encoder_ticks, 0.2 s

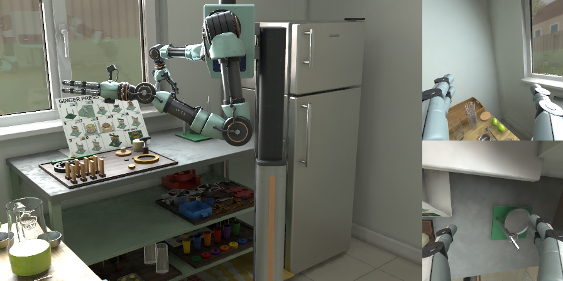R joints 11 66 63 53 -93 109, 368 -725 230, -13 -14 -98, -68 -71 19, 126, tips 0 -72 146, 12 71 146, -12 71 146. L joints -14 8 132 -4 -23 91, 545 245 421, 100 -2 9, -1 -98 -18, 126, tips 0 75 145, 12 -74 147, -12 -74 147. Torso joints 897. Base. Camera 62 1776 650, 3 -97 -26, -100 -3 -1
2175,2804,2769,2656,985,3291,126,0,-72,146,12,71,146,-12,71,146,1885,2142,3548,2007,1791,3085,126,0,75,145,12,-74,147,-12,-74,147,897,0,0,2048

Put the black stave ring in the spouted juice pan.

2173,2805,2784,2655,979,3304,126,0,-72,146,12,71,146,-12,71,147,1887,2162,3541,1992,1793,3121,126,0,75,145,12,-74,147,-12,-74,147,897,15,21,2092
